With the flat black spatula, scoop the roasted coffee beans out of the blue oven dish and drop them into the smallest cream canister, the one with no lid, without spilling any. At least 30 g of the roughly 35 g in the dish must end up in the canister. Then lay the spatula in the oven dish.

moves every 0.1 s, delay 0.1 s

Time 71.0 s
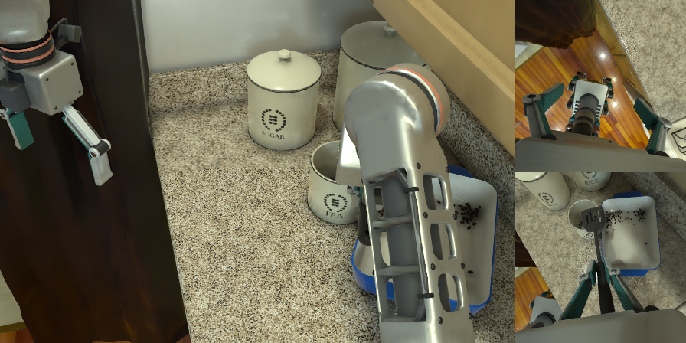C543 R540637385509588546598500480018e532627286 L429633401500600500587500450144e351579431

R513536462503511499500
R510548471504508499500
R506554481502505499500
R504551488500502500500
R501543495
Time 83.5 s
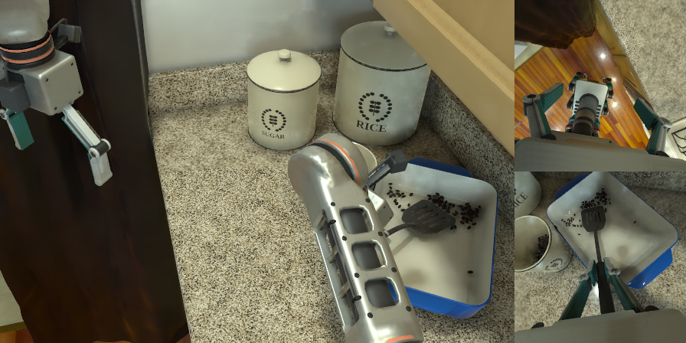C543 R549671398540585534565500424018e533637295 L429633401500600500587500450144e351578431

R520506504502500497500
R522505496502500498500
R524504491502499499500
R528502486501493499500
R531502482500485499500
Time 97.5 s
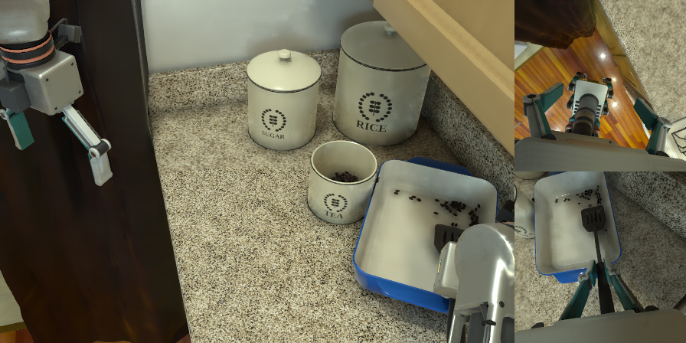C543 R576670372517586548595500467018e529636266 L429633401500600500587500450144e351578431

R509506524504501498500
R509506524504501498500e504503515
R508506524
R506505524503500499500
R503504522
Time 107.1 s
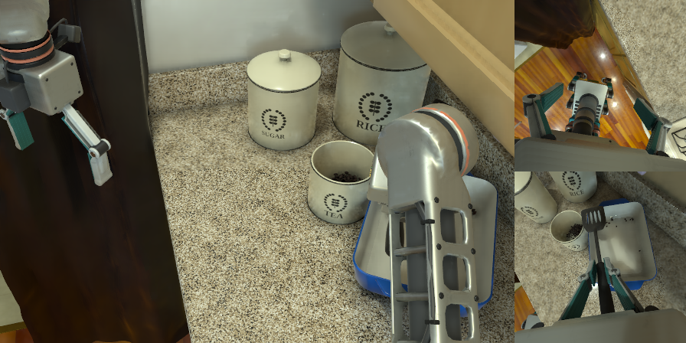C543 R554647392514584552596500474018e533636286 L429633401500600500587500450144e351579431

R518553508502505499500
R509549506503503499500
R503540504
R500529502502500499500
R499521500502500499500
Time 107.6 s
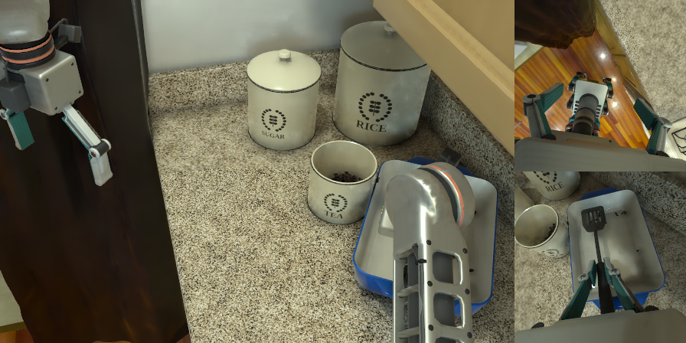C543 R562667395519582554594500466018e532642282 L429633401500600500587500450144e351579431

R499514499
R499509499
R499504499
hold
hold
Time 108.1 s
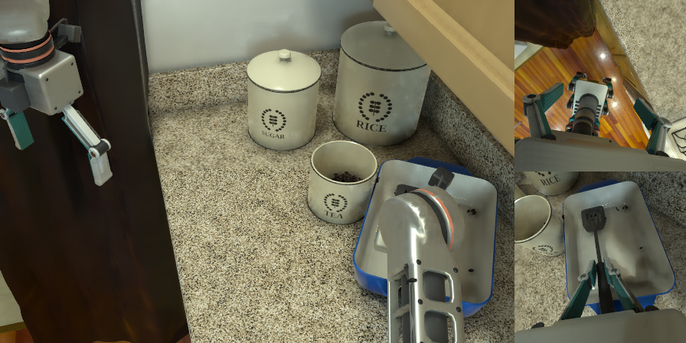C543 R561674395520581555594500466018e531644279 L429633401500600500587500450144e351579431

hold
hold
hold
hold
hold
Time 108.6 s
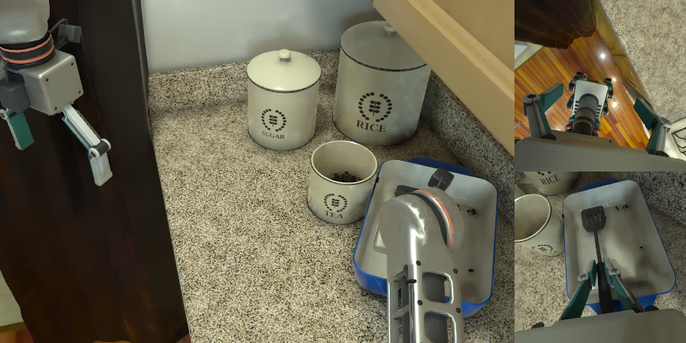C543 R561674395520581555594500466018e531644279 L429633401500600500587500450144e351579430

hold
hold
hold
hold
hold
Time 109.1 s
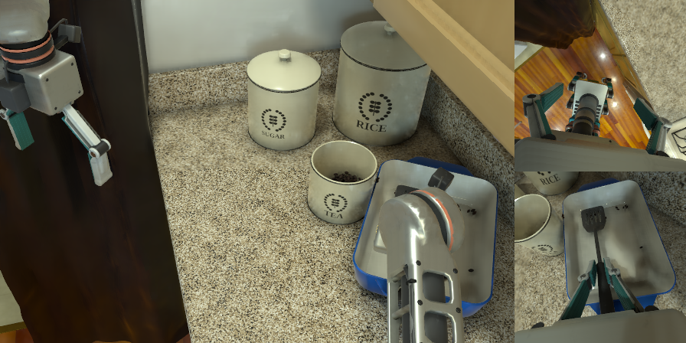C543 R561674395520581555594500466018e531644279 L429633401500600500587500450144e351579430

hold
hold
hold
hold
hold
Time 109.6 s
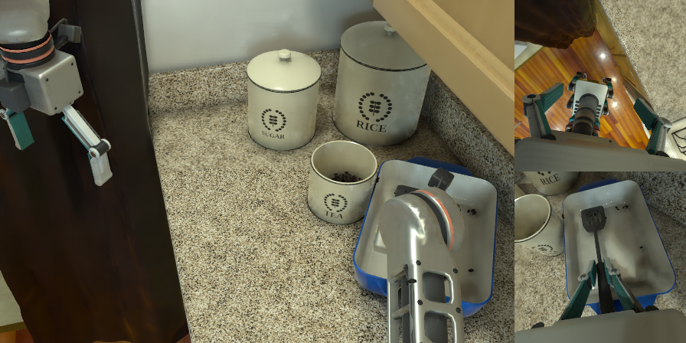C543 R561674395520581555594500466018e531644279 L429633401500600500587500450144e351579430

hold
hold
hold
hold
hold
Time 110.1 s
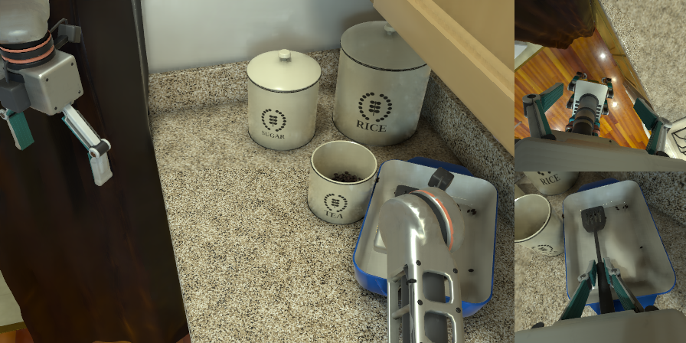C543 R561674395520581555594500466018e531644279 L429633401500600500587500450144e351579430

hold
hold
hold
hold
hold
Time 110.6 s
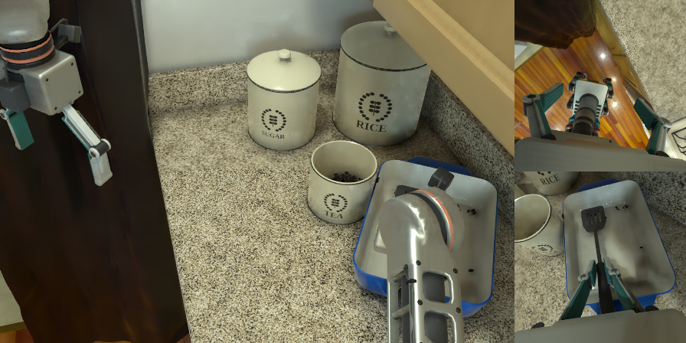C543 R561674395520581555594500466018e531644279 L429633401500600500587500450144e351579430

hold
hold
hold
hold
hold
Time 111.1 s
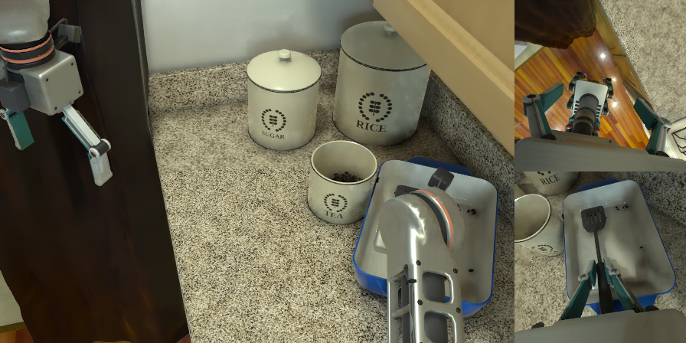C543 R561674395520581555594500466018e531644279 L429633401500600500587500450144e351579430

hold
hold
hold
hold
hold
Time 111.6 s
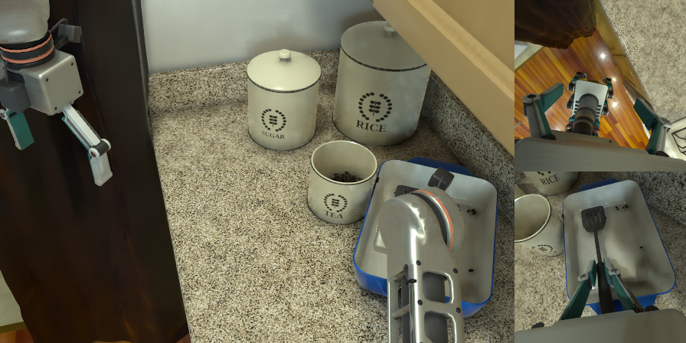C543 R561674395520581555594500466018e531644279 L429633401500600500587500450144e351579430

hold
hold
hold
hold
hold
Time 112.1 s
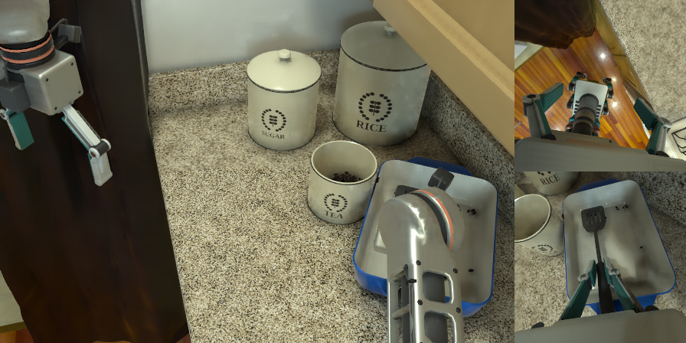C543 R561674395520581555594500466018e531644279 L429633401500600500587500450144e351579430

hold
hold
hold
hold
hold
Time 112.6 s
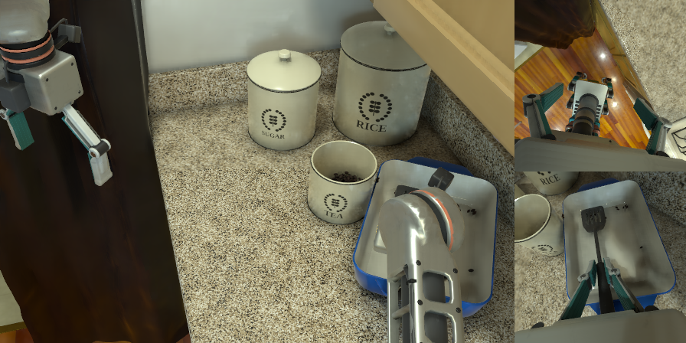C543 R561674395520581555594500466018e531644279 L429633401500600500587500450144e351579430

R500500500500500500536
hold
hold
hold
hold
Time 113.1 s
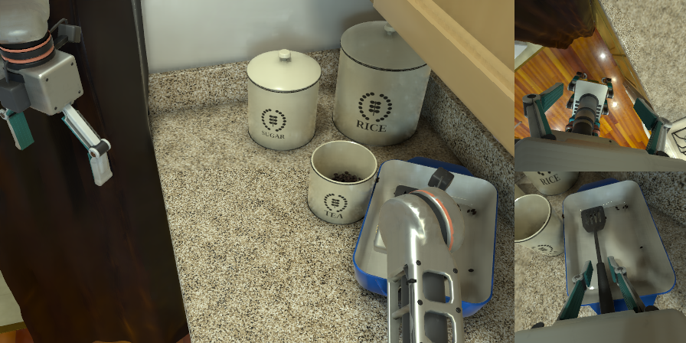C543 R561674395520581555594500466049e531644279 L429633401500600500587500450144e351579430

hold
hold
hold
hold
hold
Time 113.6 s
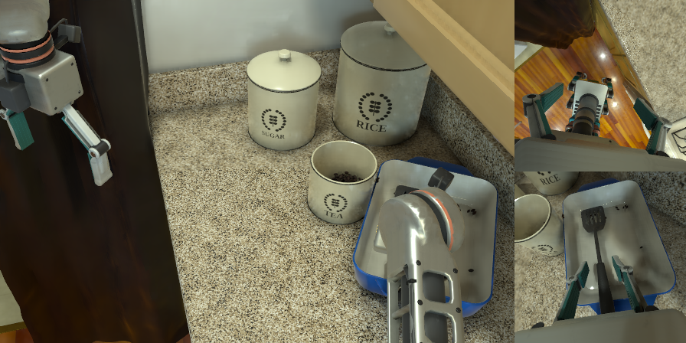C543 R561674395520581555594500466054e531644279 L429633401500600500587500450144e351579430

hold
R500494499
R499486498
R498472500500500501500
R497460505500502502500
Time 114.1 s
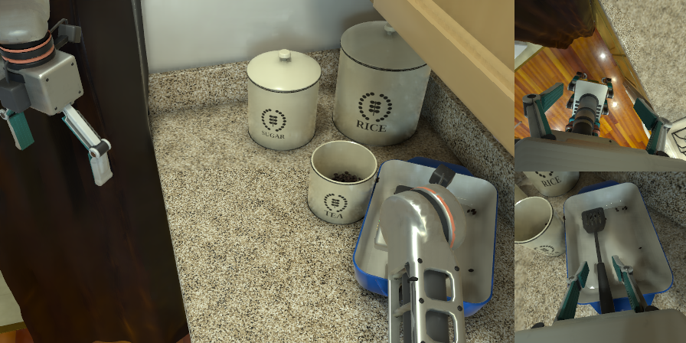C543 R561670394520581555594500466054e531643280 L429633401500600500587500450144e351579430

R489458522501507506500
R479466541502513511500
R471475556501519510500
R471479563500524504500
R477481560499525496500
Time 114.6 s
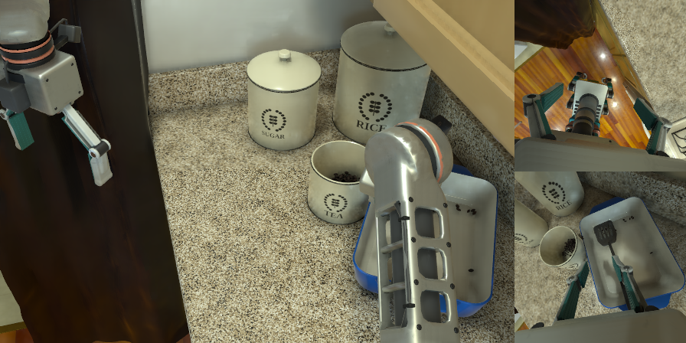C543 R555657408519582553587511452054e533641295 L429633401500600500587500450144e351578430

R485484554499524489500
R494491542499519488500
R500498529500512491500
R503501516
R502502506501502497500
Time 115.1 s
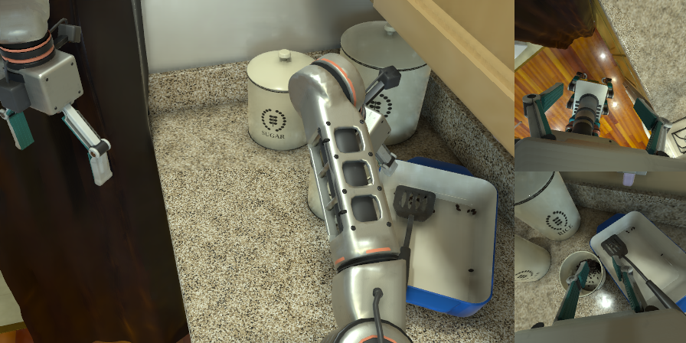C543 R550652427542580543571501430054e529636321 L429633401500600500587500450144e351578430

hold
hold
R500500500500500500500
R501500500
hold
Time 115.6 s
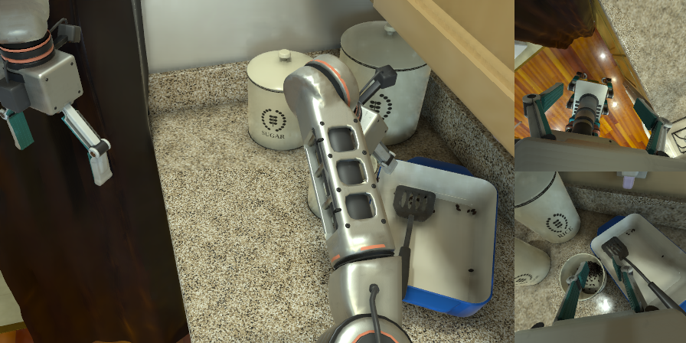C543 R550653428544579543570500429054e528636323 L429633401500600500587500450144e350579431

hold
hold
hold
hold
hold
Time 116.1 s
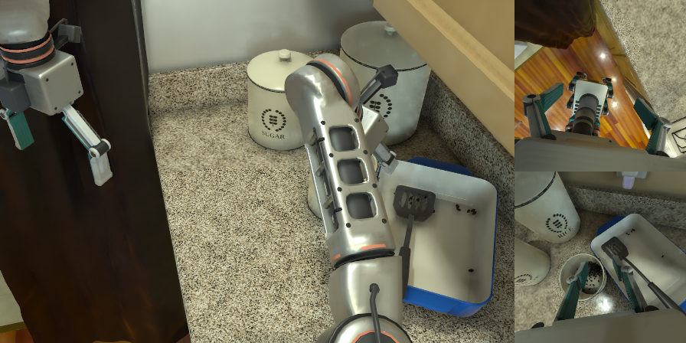C543 R550653428544579543570500429054e528636323 L429633401500600500587500450144e351579430

hold
hold
hold
hold
hold
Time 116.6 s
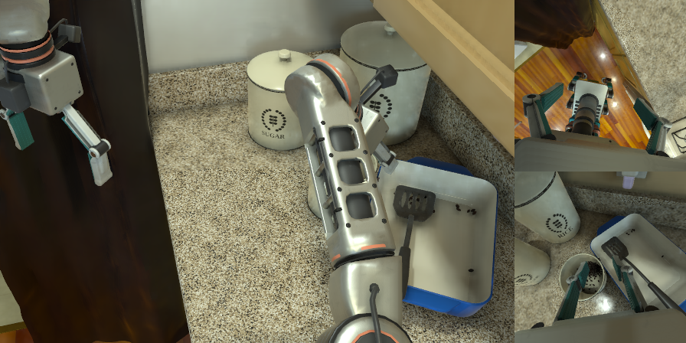C543 R550653428544579543570500429054e528636323 L429633401500600500587500450144e351579430

hold
hold
hold
hold
hold
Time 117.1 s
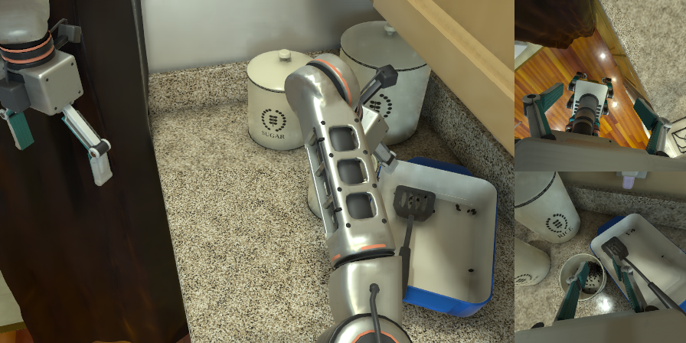C543 R550653428544579543570500429054e528636323 L429633401500600500587500450144e351579430

hold
hold
hold
hold
hold
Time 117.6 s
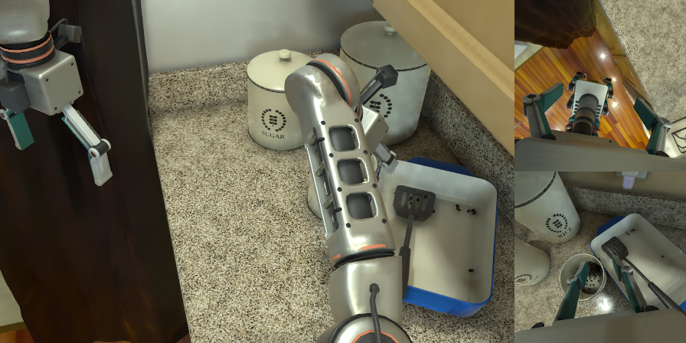C543 R550653428544579543570500429054e528636323 L429633401500600500587500450144e351579430

hold
hold
hold
hold
hold
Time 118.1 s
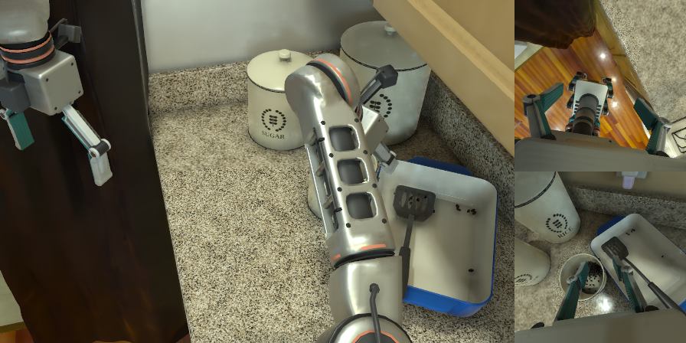C543 R550653428544579543570500429054e528636323 L429633401500600500587500450144e351579430

hold
hold
hold
hold
hold
hold
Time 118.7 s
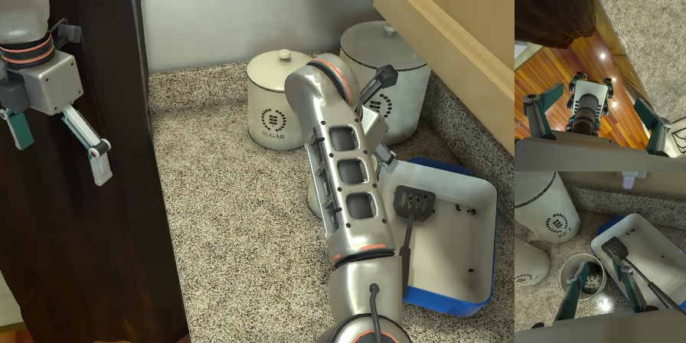C543 R550653428544579543570500429054e528636323 L429633401500600500587500450144e351579430

hold
hold
hold
hold
hold
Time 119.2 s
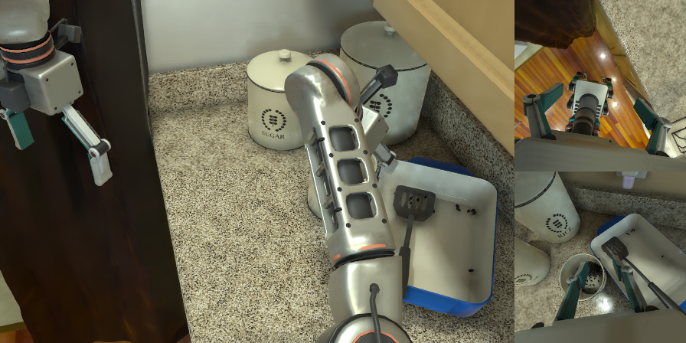C543 R550653428544579543570500429054e528636323 L429633401500600500587500450144e351579430

hold
hold
hold
R500505500
R501511499
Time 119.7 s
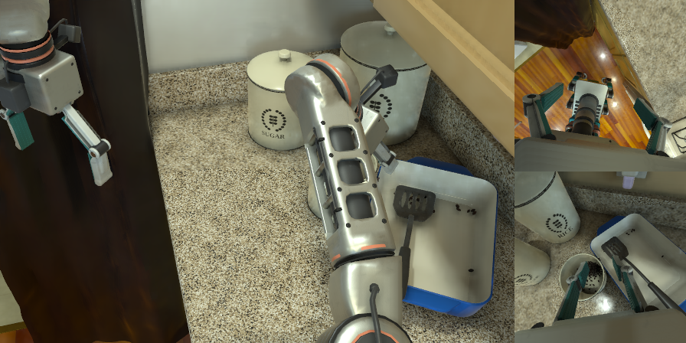C543 R550653428544579543570500429054e528636323 L429633401500600500587500450144e351579430

R501520499
R502527499
R500531500
R499532499
R499525500
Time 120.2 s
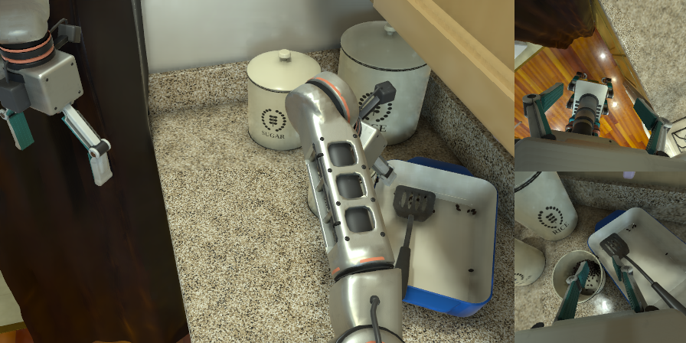C543 R551661428544579543570500429054e529640321 L429633401500600500587500450144e351579431

R500518499
hold
R500505499
R500501500
hold
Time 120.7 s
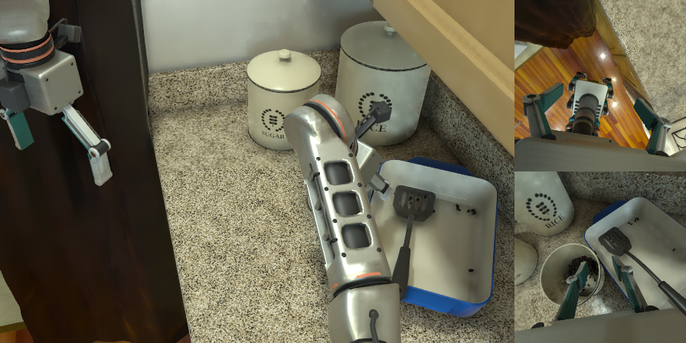C543 R550668427544579543570500429054e529644320 L429633401500600500587500450144e351579430

hold
hold
hold
hold
hold
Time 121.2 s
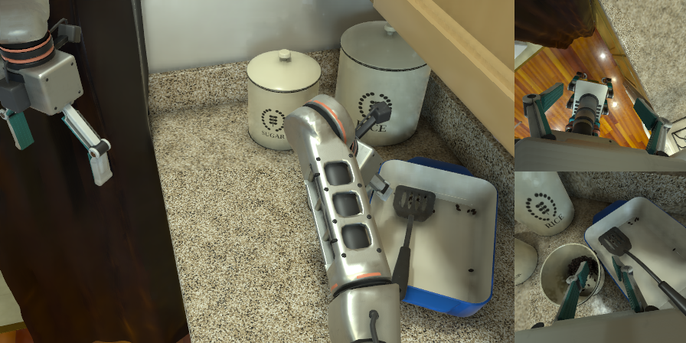C543 R550668428544579543570500429054e529644320 L429633401500600500587500450144e351579430

R500500500500500500460
R500500500500500500460
R500500500500500500460
hold
R500500500500500500464
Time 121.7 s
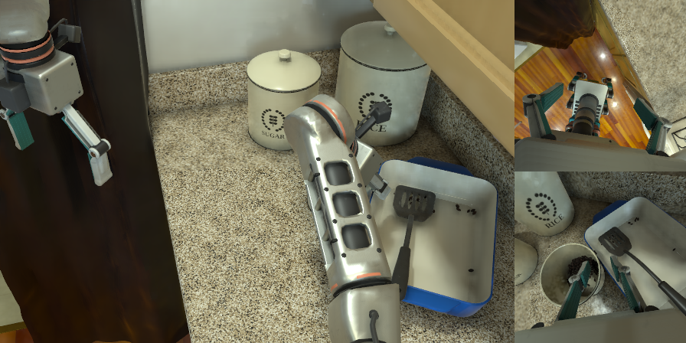C543 R550668428544579543570500429023e529644320 L429633401500600500587500450144e351579430

hold
hold
hold
hold
hold
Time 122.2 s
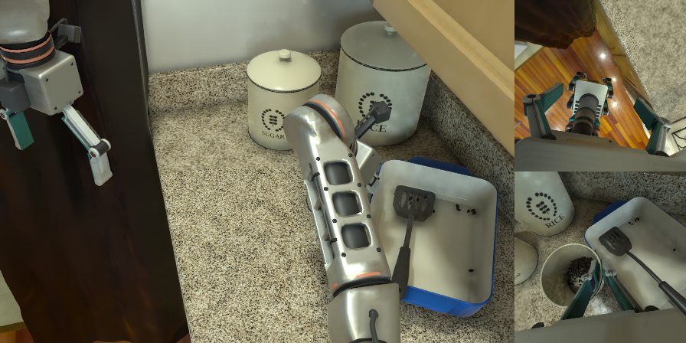C543 R550668428544579543571500429007e529644320 L429633401500600500587500450144e351579430

hold
R500496500
R499491500
R499480501
R498471502
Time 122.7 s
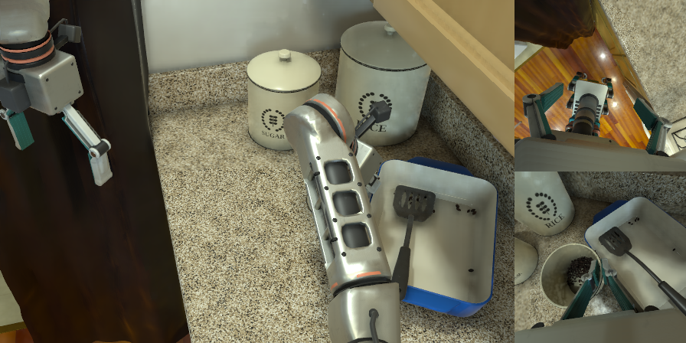C543 R550668428544579543571500429007e529643320 L429633401500600500587500450144e351579430

R498467502
R499468501
R500475500
R501482499
R500490499
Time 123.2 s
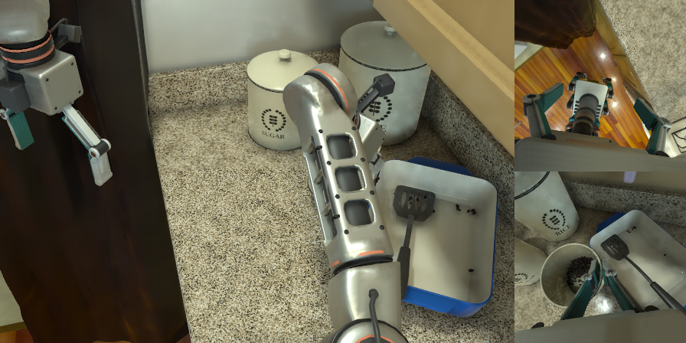C543 R550656428544579543570500429007e528638323 L429633401500600500587500450144e351578430

hold
hold
hold
hold
hold
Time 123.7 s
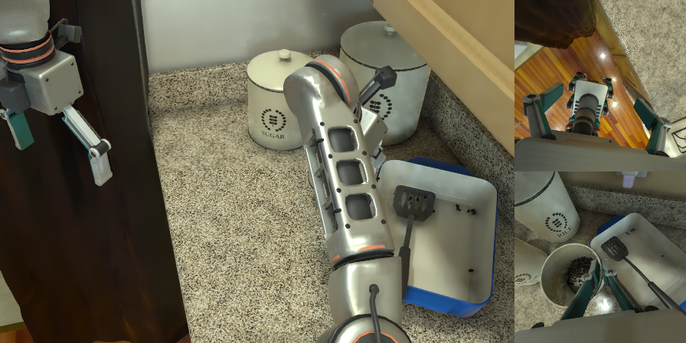C543 R550653428544579543570499429007e528637323 L429633401500600500587500450144e351579430

hold
hold
hold
hold
hold
